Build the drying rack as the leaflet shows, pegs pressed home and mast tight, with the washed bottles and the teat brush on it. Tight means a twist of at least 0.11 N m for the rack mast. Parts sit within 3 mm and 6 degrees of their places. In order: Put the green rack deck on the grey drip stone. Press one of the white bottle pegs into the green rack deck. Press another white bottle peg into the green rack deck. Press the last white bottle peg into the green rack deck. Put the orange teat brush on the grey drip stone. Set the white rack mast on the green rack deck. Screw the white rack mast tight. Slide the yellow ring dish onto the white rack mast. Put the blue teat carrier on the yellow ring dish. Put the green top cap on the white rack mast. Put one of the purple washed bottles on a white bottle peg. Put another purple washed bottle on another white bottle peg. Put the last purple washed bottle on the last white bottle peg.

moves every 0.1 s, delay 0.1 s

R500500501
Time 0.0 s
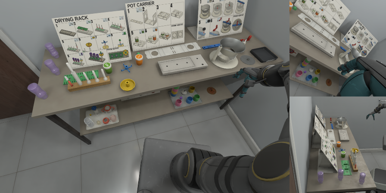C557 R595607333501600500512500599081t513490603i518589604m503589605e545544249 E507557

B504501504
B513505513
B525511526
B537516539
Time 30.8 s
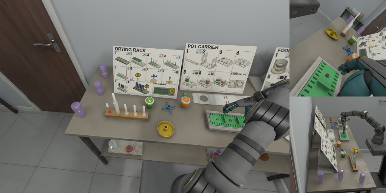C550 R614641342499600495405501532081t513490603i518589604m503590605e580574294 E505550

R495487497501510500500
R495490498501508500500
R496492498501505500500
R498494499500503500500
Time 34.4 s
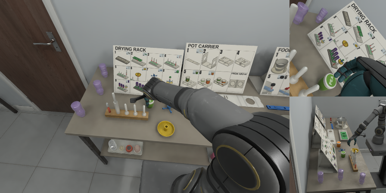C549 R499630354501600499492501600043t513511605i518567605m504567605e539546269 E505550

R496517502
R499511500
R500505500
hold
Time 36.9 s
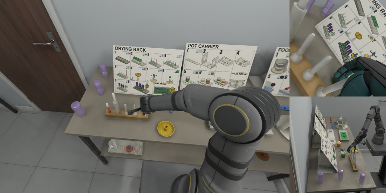C550 R497649353501600500492500600043t513511605i518567605m504567605e543551284 E505550

R501500500
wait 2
Rt500505500i500495500m500495500
hold
Rt500505500i500495500m500495500
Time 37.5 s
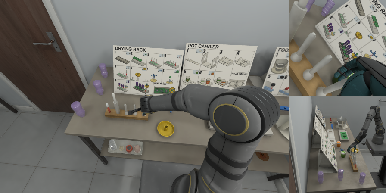C550 R497649353501600500492500600036t513514605i518564605m504563605e543551284 E505550

Rt500504500i500495500m500495500
Rt500504500i500495500m500495500
Rt500504500i500495500m500495500
Rt500504500i500494500m500495500
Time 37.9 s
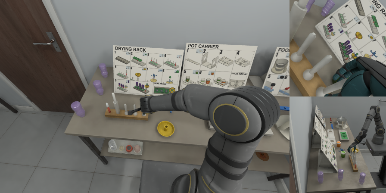C550 R497649353501600500492500600026t513519605i518558605m504558605e543551284 E505550

Rt499505500i500494500m500495500
Rt499505500i500494500m500495500
Rt500505500i500494500m500495500
Rt500505500i500494500m500495500
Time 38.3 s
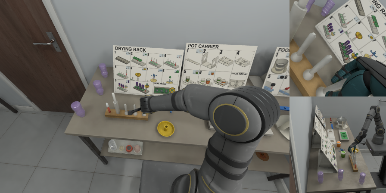C550 R497649353501600500492500600014t513524605i518551606m504551605e543551284 E505550

Rt500505500i500494500m500495500
Rt500505500i500494500m500495500
Rt500502500m500495500
Rt500506498i500494498m500498499
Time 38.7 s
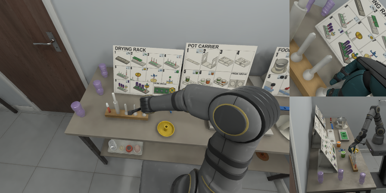C550 R497649353501600501492500600006t513527605i518546606m504547606e543551284 E505550

Rt502519493i499488494m500495497
Rt504530486i498482490m500492495
Rt504532483i498481489m501490494
Rt504529485i498484492m501486493
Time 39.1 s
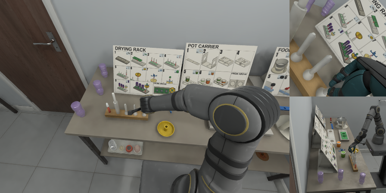C550 R497649353501600501492500600000t513534603i518539603m502549606e543551284 E505550

Rt503521490i499488494m502484492
Rt503515494i499493497m502485493
Rt502510496i499494497m504488495
Rt501504499i500498499m501497499
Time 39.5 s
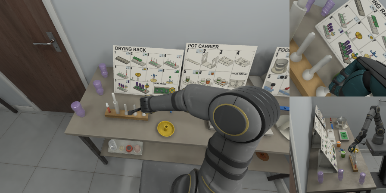C550 R497649353501600501492499600000t512535603i518536603m500548606e543551284 E505550

Rt499501499i499501500m499502500
Rt499500499i498502500m499502500
Rt499500499i499502499m499502499
Rt500499500i500502500m500502500
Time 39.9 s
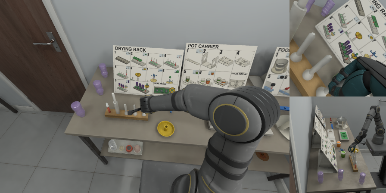C549 R497649353501600501492500600000t511533603i517538603m499551606e543551284 E505550

Rt501495500i500508501m500505499
Rt501488501i501516502m501510499
Rt501482501i501520502m503515498
Rt501483501i500525501m504515498
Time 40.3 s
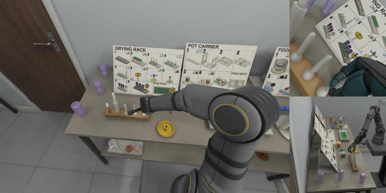C550 R497649353501600500492500600022t512522604i518552604m500562605e543551284 E505550

Rt501489501i499524500m506512499
Ri498520499m505507499
Ri498514498m505501499
Ri497510499m504495500
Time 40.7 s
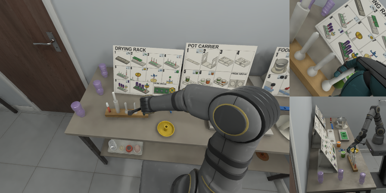C550 R497649353501600500492500600051t513512605i519572604m503579604e543551284 E505550

Ri497507500m504492501
Ri497505501m504490501
Ri497501500m502489500
R501496500i500492501m498495501
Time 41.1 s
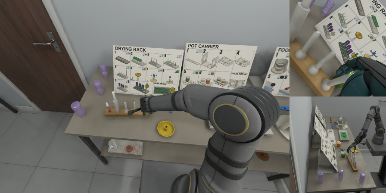C550 R497649353501600500492500600049t513511605i517577605m507570605e543551284 E505550

R501491501i501491501
R501483501i501493501m498499501
R501478501i501496500
R502475500i500498500m499500500
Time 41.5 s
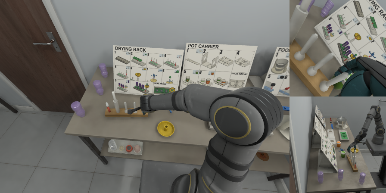C550 R497644353501600501492499600044t513511605i518568605m504567606e542549281 E505550

R502474500e500493481
R502478500
R502483500499499500500
hold
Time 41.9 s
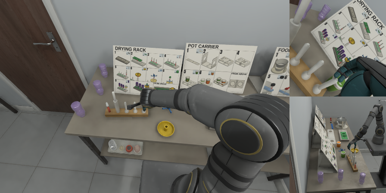C549 R498637353501600501492499600043t513512605i518567605m503567606e542547275 E505550

hold
hold
R501499501
hold
hold
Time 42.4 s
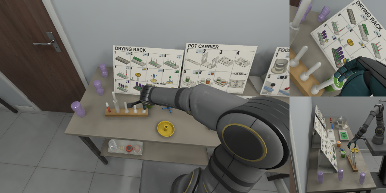C550 R498636353501600500491500600043t513512605i518567605m503567606e542547274 E505550

hold
Rt500499500i500501500m500499499
Rt500495501i499506501m500491496
Rt500487500i497514500m501478484
Rt500482499i496518499m501473468
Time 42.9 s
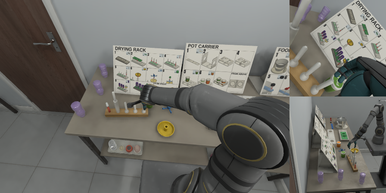C550 R498635353501600500492500600048t513503605i516577606m504551595e542547274 E505550

Rt500483498i496515498m501481465
Ri498508498m501491475
hold
Rm500499495
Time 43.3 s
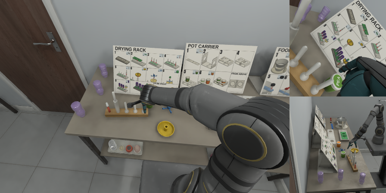C550 R498635353501600500492500600060t513490603i513589604m505537564e542547274 E505550

Rm500500498
R501501501500501501500t500509501i500495501
R500502503500502500500t500515501i500489501
R500504506500503500500t500515501i500489501
R499505510500505500500t500512500i500488500
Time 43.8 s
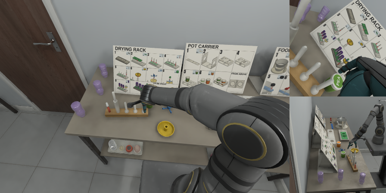C549 R498636354500600500493500600045t513500605i513580605m505537562e542548276 E505550

R500509512501506500500t500506500i500487500
R499513512501506500500t500506500
R500516510501505500500t500505500
R500517507t500503500
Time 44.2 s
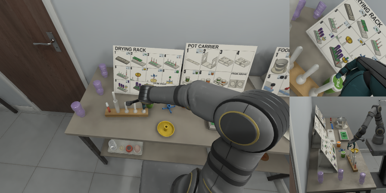C550 R497640358501600500500500600028t513510605i513566605m505537562e543550283 E505550

R501515503t500498500
R500513501t500504500i500494500m500500499
R501508500t500501500i500499500m501500500
Rt500505500i500496500m500500499
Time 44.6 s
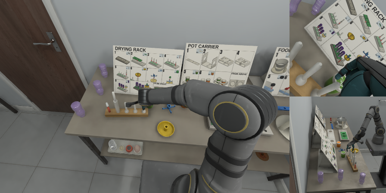C550 R497645358501600501501499600025t513512605i513563605m505537562e543552287 E505550

R501501500t500501500i500503500m500500501
hold
Rt500499500
hold
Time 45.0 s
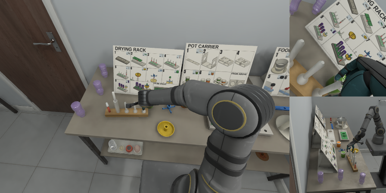C550 R497645358501600501501499600024t513514605i513565605m505536563e543552287 E505550

Rt500503500i500497500
Rt500505500i500495500
Rt500505500
Rt500505500i500495500
Rt500505500i500496500
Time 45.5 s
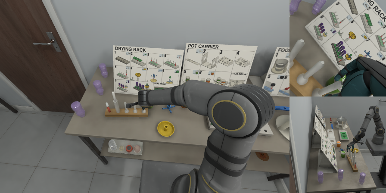C550 R497645358501600501501499600017t513518605i513560605m505537563e543552287 E505550

Rt500505500i500496500
Rt500505500i500495500
Rt500505500
Rt500505500i500495500
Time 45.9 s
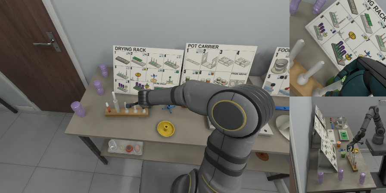C550 R497645358501600501501499600009t513524605i513555605m505537563e543552287 E505550

Rt500505500i500495500
Rt500505500i500495500
Rt499505500i500495500
Rt500501499i500498499
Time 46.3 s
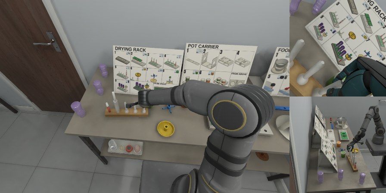C550 R497645358501600501501499600002t513529605i513551606m505537563e543552287 E505550

Rt501512495i502488495m500500498
Rt503524489i505478489m500500497
Rt504531484i506472484
Rm500500497
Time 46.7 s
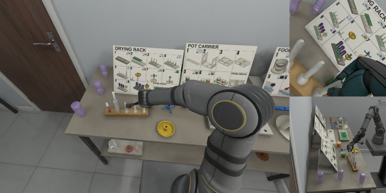C550 R497645358501600501501499600000t513531604i513549605m505537560e543552287 E505550

Rm500500497
Rt504529485
Rm500500497
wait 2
R501496500m500500498
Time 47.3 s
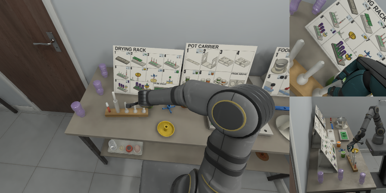C550 R497645358501600501501499600000t513531604i513549605m505537556e543552287 E505550

R501492500
R500485500
R500480500m500501498
R500473500
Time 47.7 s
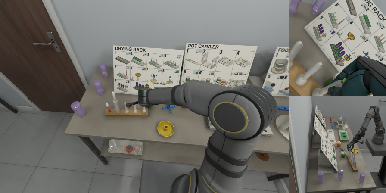C550 R497642358501600501501499600000t513531604i513549605m506537554e543551284 E505550

R503468500
R511464500
R522465499499501500500
R537475497499504500500
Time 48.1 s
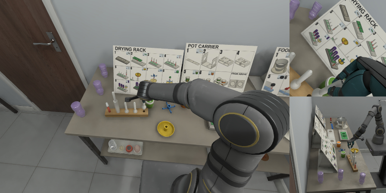C550 R499631358500600501501499600000t513531604i513549605m506538553e542547274 E505550

R549487494499506500500
R557496493500506500500
R561499492500506500500
R562499493500506500500
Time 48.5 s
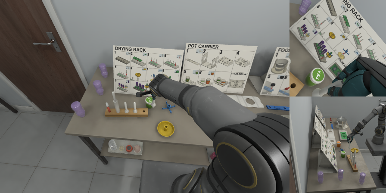C549 R515627356500600500507500600000t513531604i513549605m506538553e534546261 E505550

R562499493500506500500
R562499493500506500500
R561499492500506500500
R561500492499506500500
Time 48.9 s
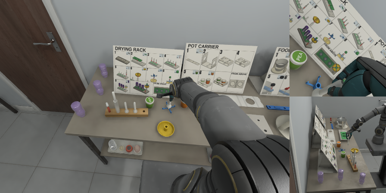C549 R539627353500600501515500599000t513531604i513549605m506538553e533545257 E505550

R561500493499506499500
R562501493499506499500
R562501493500507499500
R562500492500507500500
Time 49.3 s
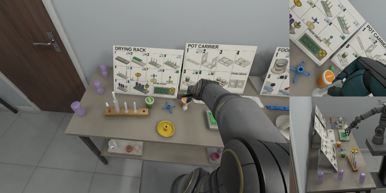C549 R559627351500600500523500597000t513531604i513549605m506538553e537545258 E505550

R562500493500506500500
R562500493500506500500
R561501493500506499500
R561500493500506499500
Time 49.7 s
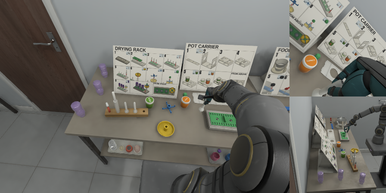C549 R578627348499600500529500596000t513531604i513549605m506538553e542545262 E505550

R560500493500506499500
R561499493500506500500
R561499493500507499500
R561500493499507500500
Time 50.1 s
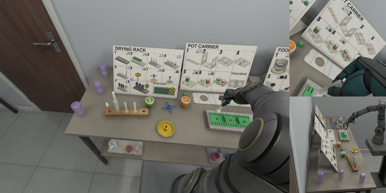C549 R601627345500600500536500593000t513531604i513549605m506538553e548546267 E505550

R560502493499507499500
R556505493500505500500
R551509494500503499500e530511512
R544513495
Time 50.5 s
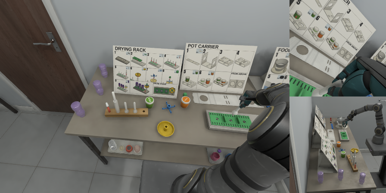C550 R620627343500600499542501591000t513531604i513549605m506538553e557549273 E505550

R537515496
R530514497
R524512497
R518509498
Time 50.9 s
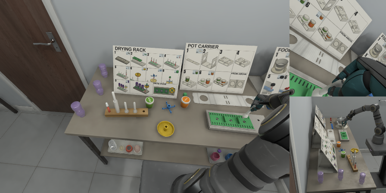C550 R630632342500600499542501591000t513531604i513549605m506538553e566553276 E505550

R512507499
R507504500
hold
hold
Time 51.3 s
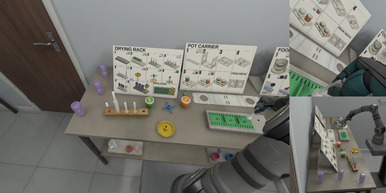C550 R634634341501600499542501591000t513531604i513549605m506538553e568554276 E505550

hold
hold
hold
R499500500
hold
R499500501
R499500501
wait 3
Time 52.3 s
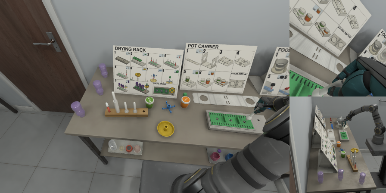C550 R634634341501600499542500591000t513531604i513549605m506538553e568554276 E505550

R500501500501500501500
R501504499
R501507499502500501500
R501510499
R501509499502501501500
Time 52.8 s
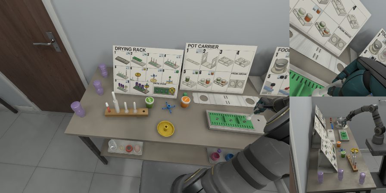C550 R634636341500600501542499591000t513531604i513549605m506538553e569555276 E505550

R501508499
hold
hold
hold
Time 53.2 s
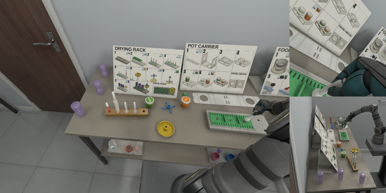C550 R634638340499600502543499590000t513531604i513549605m506538553e570555276 E505550

hold
R500501500
R500502500
R500503500
R500504500
R500504500
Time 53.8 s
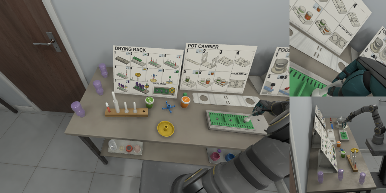C550 R634639340499600502543499590000t513531604i513549605m506538553e571555276 E505550

R500504500
R500504501
R500504501
R500505501
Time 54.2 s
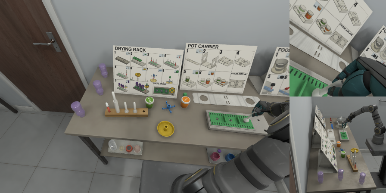C550 R634641340499600502543499590000t513531604i513549605m506538553e572556276 E505550

R500505500
R500505500
R500505500
R500505501
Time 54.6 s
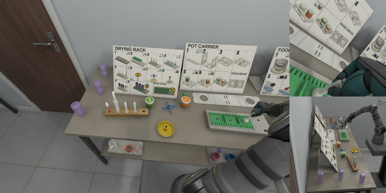C550 R635642340499600502543498590000t513531604i513549605m506538553e572556276 E505550

R500505500
R500506500
R500506500
R500500501
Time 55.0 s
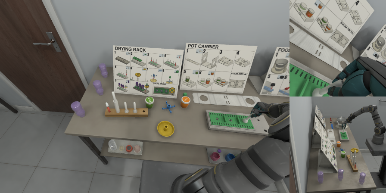C550 R635643340499600502543498590000t513531604i513549605m506538553e573557276 E505550

hold
hold
R500499500
hold
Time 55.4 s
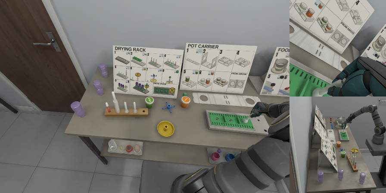C550 R634643340499600502543499590000t513531604i513549605m506538553e573556276 E505550

hold
R500500500
R500502500
R500505500
R500508500t505529485i506473485
R500509500
R500509500
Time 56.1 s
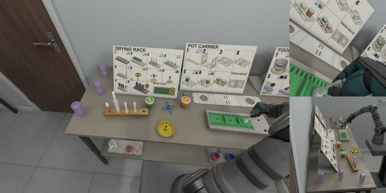C550 R635643340499600503543498590000t513531604i513549605m506538553e573557276 E505550

R500508501
R500507501
hold
R500508500
